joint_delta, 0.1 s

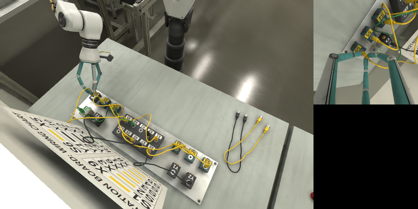R joints 100 58 -112 119 -127 57 -109, 571 -203 76, 58 6 -81, 81 3 58, 15, tips 0 -22 200, 9 7 201, -7 4 199. Torso joints 394. Base. Camera 772 260 688, -40 -22 -89, -45 89 -2

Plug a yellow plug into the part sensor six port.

R498499499498501498500485t500500500i493489497m503498501 B500500500
